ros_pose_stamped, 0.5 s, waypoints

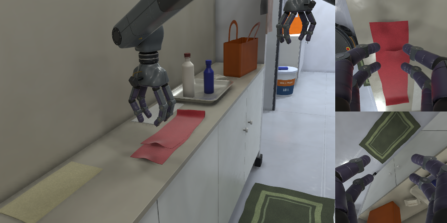R 644 -40 1124, 0 0 -100, 0 100 0, 79, tips 22 -49 176, 22 49 176, -22 49 176, -22 -49 176. L 415 684 970, 1 2 -100, 77 63 2, 43, tips 22 31 176, 22 -31 176, -22 -32 176, -22 32 176. Camera -434 884 1320, 89 -27 -36, -31 -95 -7
right_pose: {position: {x: 0.6437, y: -0.0397, z: 1.1239}, orientation: {x: 0.000, y: -1.000, z: 0.000, w: 0.000}}
right_gripper: {position: 0.0793}
right_thumb: {thumb_x: 0.0221, thumb_y: -0.0494, thumb_z: 0.1759}
right_index: {index_x: 0.0221, index_y: 0.0491, index_z: 0.1758}
right_middle: {middle_x: -0.0221, middle_y: 0.0491, middle_z: 0.1758}
right_ring: {ring_x: -0.0221, ring_y: -0.0491, ring_z: 0.1758}
left_pose: {position: {x: 0.4146, y: 0.6842, z: 0.9699}, orientation: {x: 0.429, y: 0.903, z: 0.011, w: 0.000}}
left_gripper: {position: 0.0427}
left_thumb: {thumb_x: 0.0217, thumb_y: 0.0310, thumb_z: 0.1763}
left_index: {index_x: 0.0221, index_y: -0.0309, index_z: 0.1761}
left_middle: {middle_x: -0.0221, middle_y: -0.0316, middle_z: 0.1761}
left_ring: {ring_x: -0.0221, ring_y: 0.0316, ring_z: 0.1761}

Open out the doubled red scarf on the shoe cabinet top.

right_pose: {position: {x: 0.6439, y: -0.0393, z: 1.1236}, orientation: {x: 0.000, y: -1.000, z: 0.000, w: 0.000}}
right_gripper: {position: 0.0799}
right_thumb: {thumb_x: 0.0221, thumb_y: -0.0497, thumb_z: 0.1759}
right_index: {index_x: 0.0221, index_y: 0.0496, index_z: 0.1755}
right_middle: {middle_x: -0.0221, middle_y: 0.0496, middle_z: 0.1755}
right_ring: {ring_x: -0.0221, ring_y: -0.0496, ring_z: 0.1755}
left_pose: {position: {x: 0.3936, y: 0.6991, z: 0.9134}, orientation: {x: 0.397, y: 0.918, z: -0.002, w: 0.000}}
left_gripper: {position: 0.0432}
left_thumb: {thumb_x: 0.0217, thumb_y: 0.0321, thumb_z: 0.1766}
left_index: {index_x: 0.0221, index_y: -0.0313, index_z: 0.1762}
left_middle: {middle_x: -0.0221, middle_y: -0.0320, middle_z: 0.1764}
left_ring: {ring_x: -0.0221, ring_y: 0.0319, ring_z: 0.1762}
